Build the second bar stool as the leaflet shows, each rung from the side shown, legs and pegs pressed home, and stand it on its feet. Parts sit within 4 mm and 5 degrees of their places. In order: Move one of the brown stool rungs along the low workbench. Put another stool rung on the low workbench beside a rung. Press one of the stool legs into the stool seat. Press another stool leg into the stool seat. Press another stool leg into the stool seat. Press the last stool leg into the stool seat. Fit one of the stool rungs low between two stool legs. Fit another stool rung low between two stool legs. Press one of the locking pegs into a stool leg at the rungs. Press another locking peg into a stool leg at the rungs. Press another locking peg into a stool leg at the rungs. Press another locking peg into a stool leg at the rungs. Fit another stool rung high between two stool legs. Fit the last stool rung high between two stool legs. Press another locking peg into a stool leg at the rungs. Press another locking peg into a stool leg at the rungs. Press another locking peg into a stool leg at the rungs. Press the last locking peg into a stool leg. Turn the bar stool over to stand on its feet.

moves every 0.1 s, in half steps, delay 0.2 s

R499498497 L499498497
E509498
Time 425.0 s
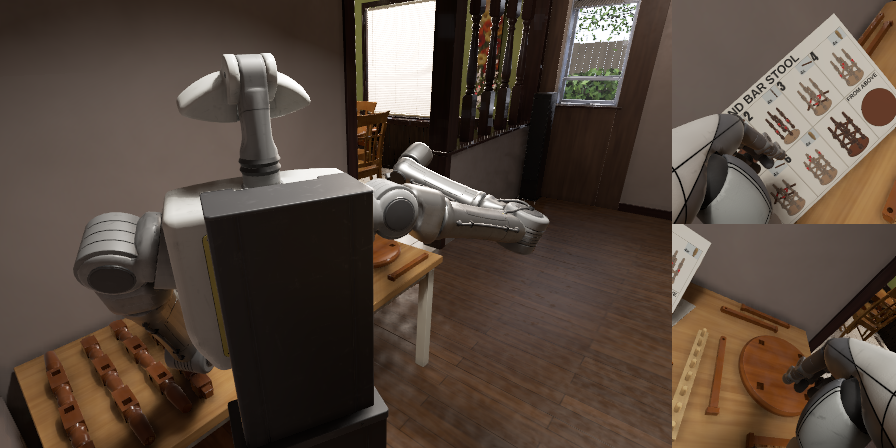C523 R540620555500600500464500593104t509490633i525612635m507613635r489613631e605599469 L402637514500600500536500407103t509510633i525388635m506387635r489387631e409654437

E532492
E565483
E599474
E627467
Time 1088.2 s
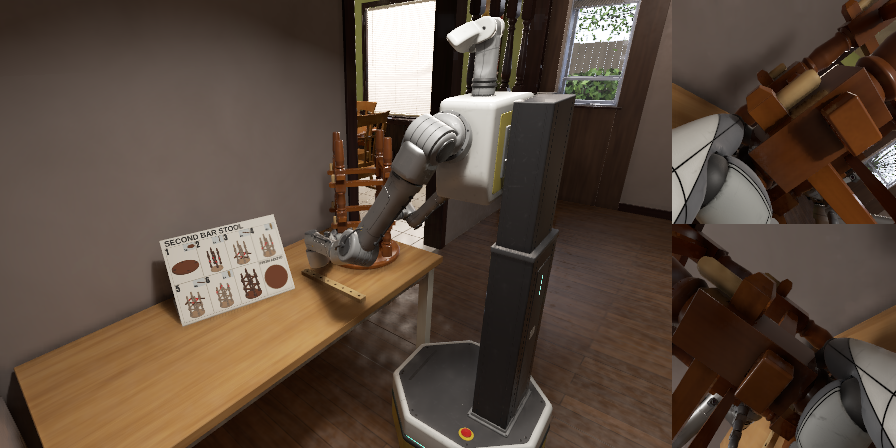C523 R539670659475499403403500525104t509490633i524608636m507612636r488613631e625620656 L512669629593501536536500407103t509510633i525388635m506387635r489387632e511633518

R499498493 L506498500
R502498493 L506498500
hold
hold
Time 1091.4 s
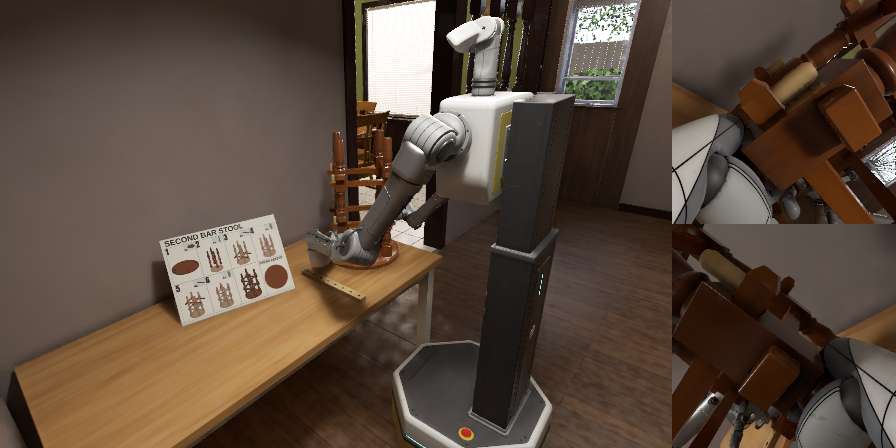C523 R538670658475500403403500525058t509490633i524561637m505566629r486565628e626620656 L513669630594501535535500406031t509511633i521462623m506465595r491471599e511633519

Ri499494498m500490494r501490495 Li500502498m500503492r501505491
Rm500490493r501490494 Li500502498m500501493r501504491
Ri499496498m501491493r501490494 Lr500504491
Rm501491493r501491493 Li500502498m500499496r500503491
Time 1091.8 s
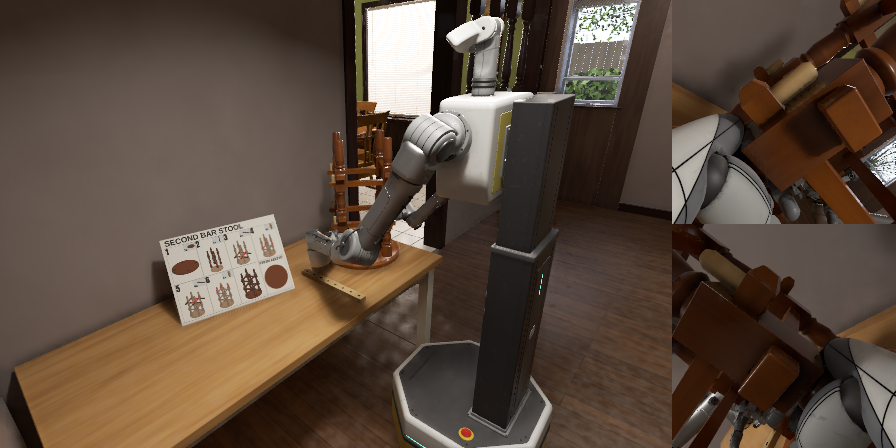C523 R538670658475500403403500525049t509490633i523555635m505555622r487554622e627620656 L513669630594501535535500406028t509511633i521464621m506469586r491475590e511633519

Rm500492492r501491493 Lm500498496r500502492
Ri500498498m500492492r502492493 Lt500501500i500502498r500501494
Ri501497498m500493492r502492492 Lt501496500m500498497r500500496
Ri500497498m500493492r501492492 Lt502488502i501501498m500498497
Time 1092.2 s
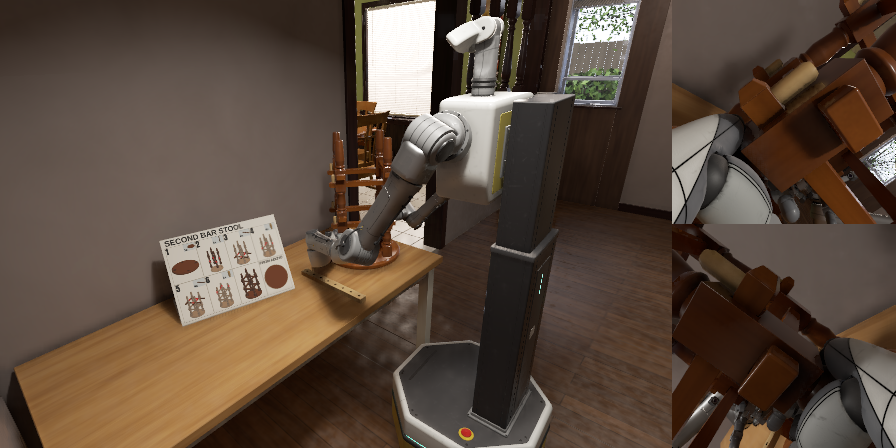C523 R538670658475500403403500525041t509490633i523551632m505543611r489541613e627620657 L514669630594500535535501406029t509511633i521466618m506467581r491476583e511633520

Ri499496497m500494491r501493492 Lt504472505
R500496494i499496497m500494491r501493492 Lr500501499
Ri499495497m500495491r501494491 Lt504473502i500501499
Ri499496497m500495491r501494491 Lt505469497
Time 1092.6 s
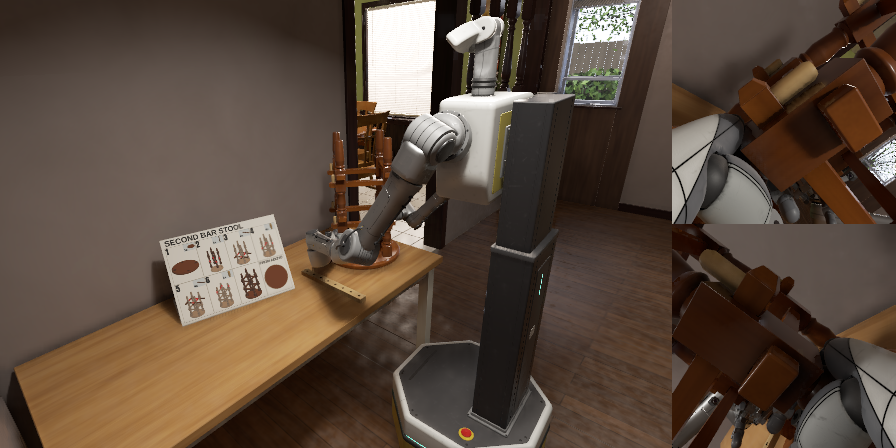C523 R538670658475500403403500525036t509490633i522547629m505536601r490533603e627620657 L514669630594500535535501406006t512489637i522466617m506466580r491475582e511633520

Rm500496491r500495491 L500498494t506469495i500501498
Ri500498498m500497492r500495491 Lt506470492
Rm500499494r500496491 Lt506471491r501502497
Rm500500495r500496491 Lt506471490
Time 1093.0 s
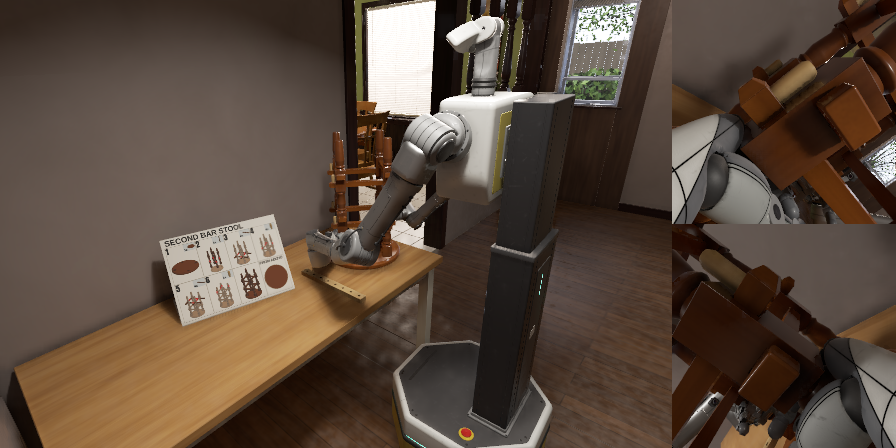C523 R538670658475499403403500525031t509490633i521543626m506531590r491527592e626620656 L514669630593500535535501407000t515469636i522465617m506465580r491475584e512633519

Ri500500499m500501496r501497491 Lt505473492i501503498
Rm500501496r501498492 Li501502498m500501497r500502496
Rt501508501m500502497
Rt502516502m500502497
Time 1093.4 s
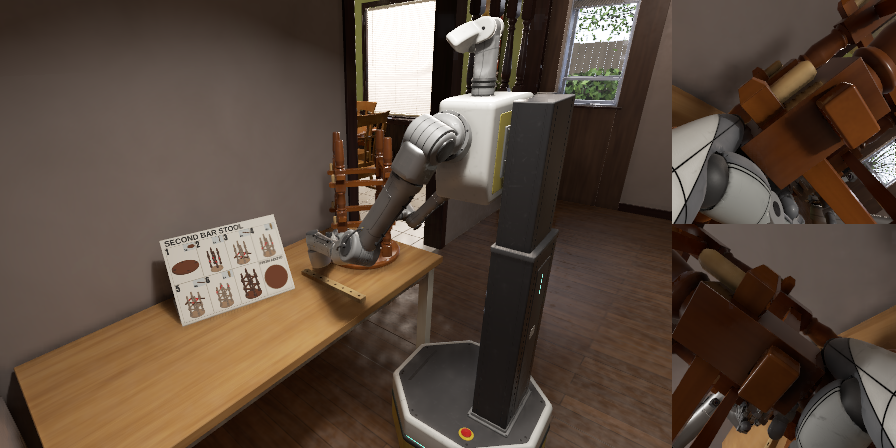C523 R538670658476499403403499524031t509490633i521542625m506532584r492524582e626620656 L514669630593500536536502407000t516467634i523463616m506464580r491474584e512633519

Rt504528504m500502497
Rt504525503m500502497
Rt505528500m500502497
Rt505531495m501502496
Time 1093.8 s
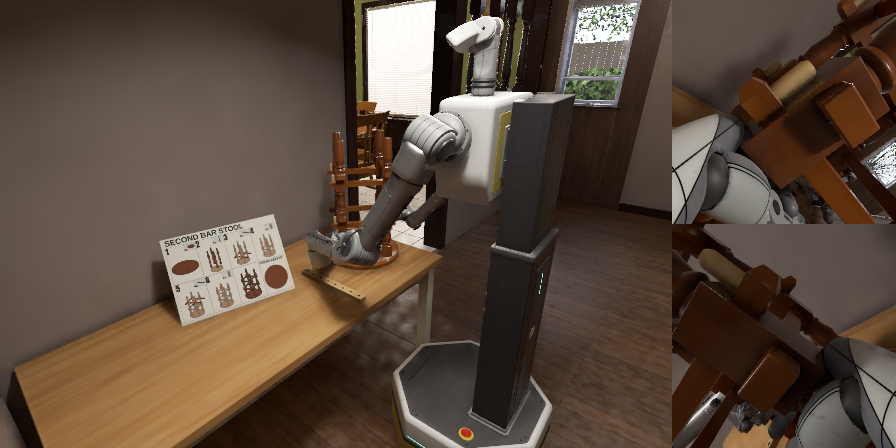C523 R538670658476499403403499524004t513518637i521542625m506534580r492524581e625620656 L514669630593500536536502407000t516467634i523463616m506464580r491474584e512634519

Rt506530493
Rt506529489m501501495
Rt506528488
hold
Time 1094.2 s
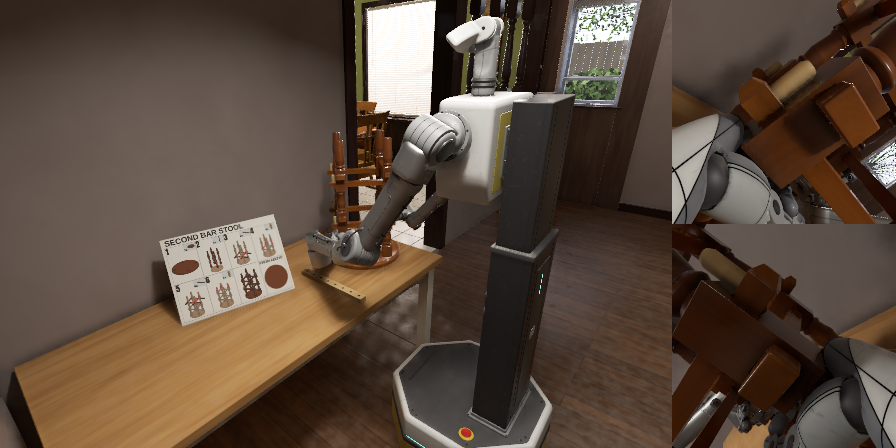C523 R538670658476499403403499524000t517538633i522547627m506535579r492524582e626620656 L514669630593500536536502407000t516466634i523463616m506464580r491474584e512634519

Rt505524490
Rt505522490
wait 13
Rt500498499
Rt497483501
Rt497481501
Rt496479500
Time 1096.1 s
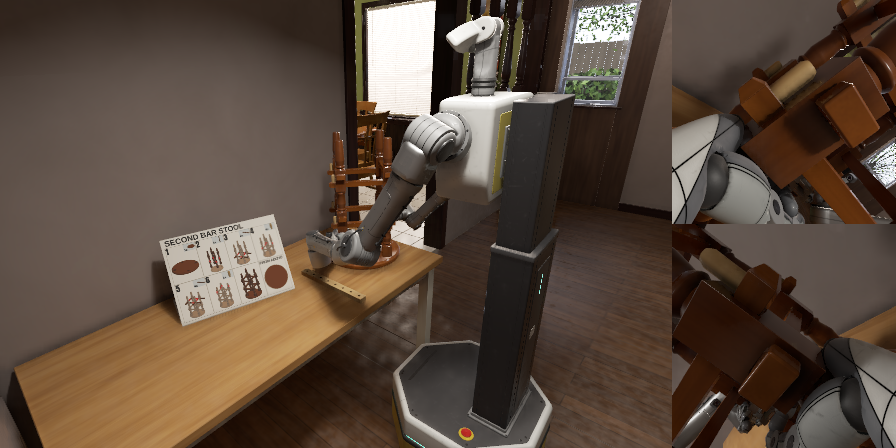C523 R538670658476499403403499524000t516534633i522545626m506535579r492524582e625620656 L514669630593500536536502407000t516466634i523462617m506464580r491474584e512634519

Rt498487500
Rt500499500
Rt501506500
hold
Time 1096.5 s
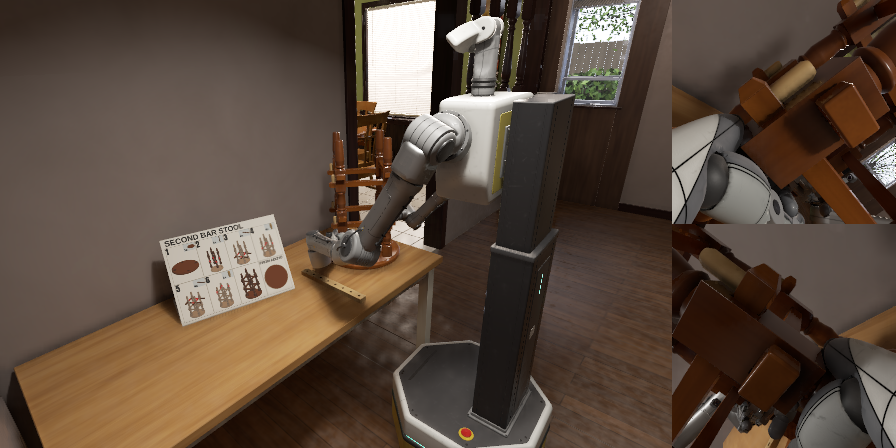C523 R538670658476499403403499524007t513516634i521542625m506534579r492524581e626620656 L514669630593500536536502407000t516466634i523462617m506464580r491474584e512634519

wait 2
Rt500502500i500499498
Ri500497497
Ri500497497
Ri500497496
hold
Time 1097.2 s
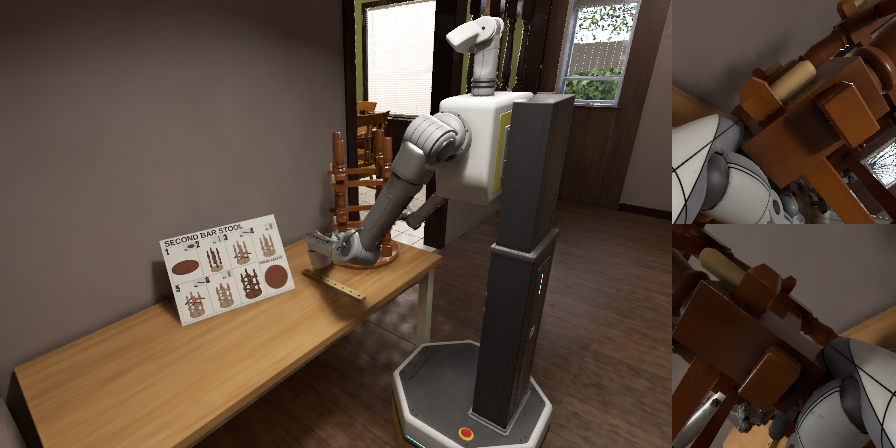C523 R538670658476499403403499524000t514523634i521540622m506534579r492524581e626620656 L514669630593500536536502407000t516466634i523462617m506464580r491474584e512634519

Rt500498500i499498497
Rt498489500i499498497
Ri499498497
hold
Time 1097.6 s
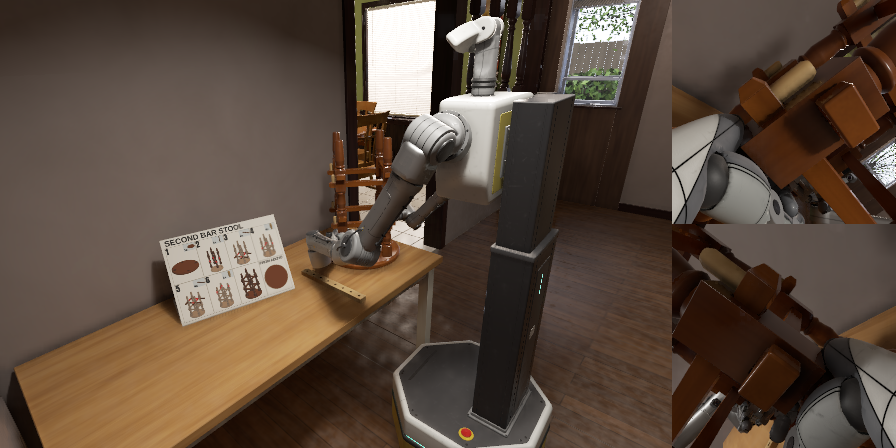C523 R538670658476499403403499524000t514520634i521537618m506535579r492524582e626620656 L514669630593500536536502407000t516466634i523462617m506464580r491474584e512634519

Ri500498497
Rt500501500i500498497
Ri500499497
Rt497481498i500499497
Rt498486499i500499497
Rt498490499i500499497
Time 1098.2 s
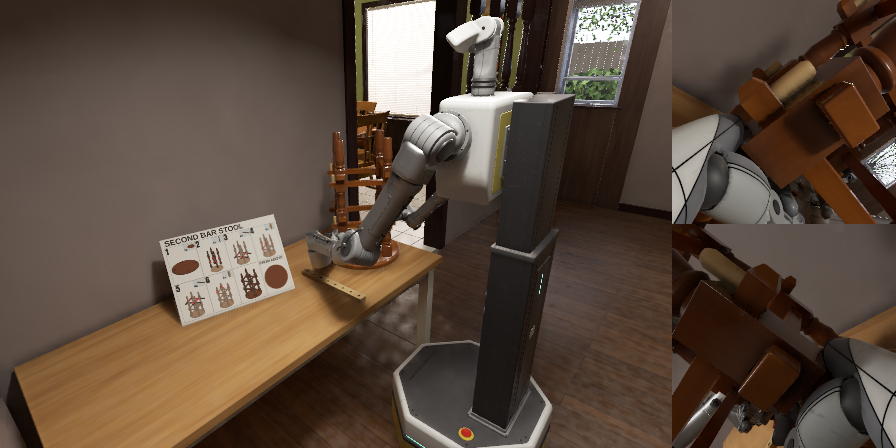C523 R538670658476499403403499524008t512510634i520534613m506534579r492524581e625620656 L514669630593500536536502407000t516466634i523462617m506464580r491474584e512634519

Rt500498500i500499497
Ri500499497
Ri500499497
Ri500499497
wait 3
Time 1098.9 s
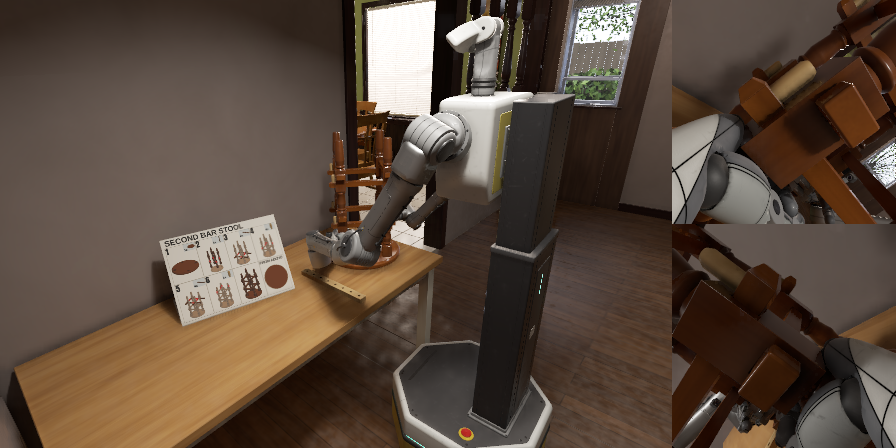C523 R538670658476499403403499524022t510495633i520532603m506534579r492524581e626620656 L514669630593500536536502407000t516466634i523462617m506464580r491474584e512634519

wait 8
Rt499495500i500500497
Rt499496500
Ri500500497
Rt502511503i500500497
Rt504524504i500500496
Rt504524504
Rt505530500i500500496
Rt505531496i500500496
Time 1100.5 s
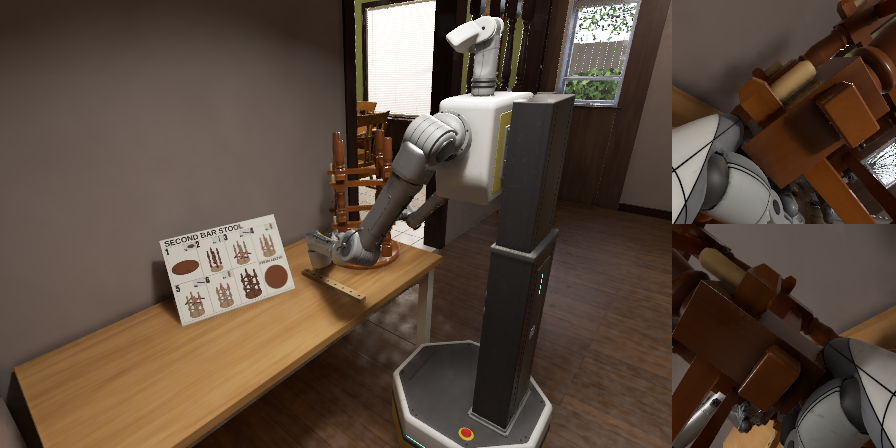C523 R538670658476499403403499524004t512513637i520532599m506535579r492524582e626620656 L514669630593500536536502407000t516466634i523462617m506464580r491474584e512634519

Rt506531494i500500496
Rt506530492i500499495
Rt505528491i500498494
Rt505525493i500497493r500498496
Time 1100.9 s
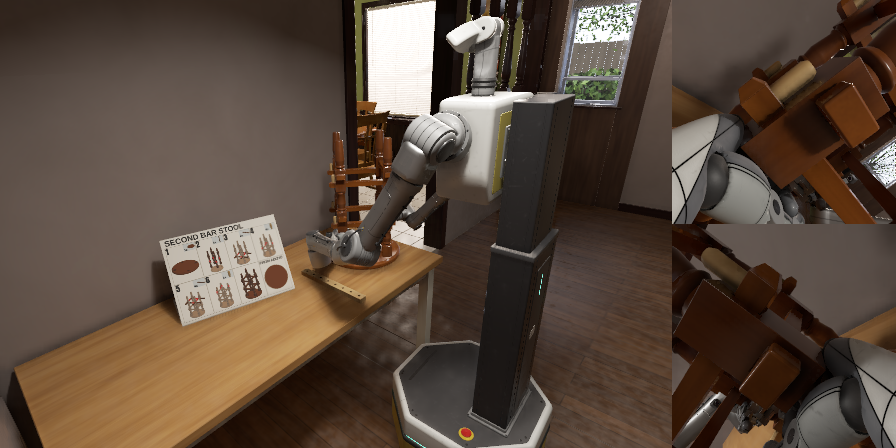C523 R538670658475499403403498525000t516533634i521535598m506535579r492524582e626620656 L514669630593500536536502407000t516466634i523462617m506464580r491474584e512633519

Rt504521495
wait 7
R501494499 L499496496
R503490500 L499492496
R501486499502500496500 L499488496
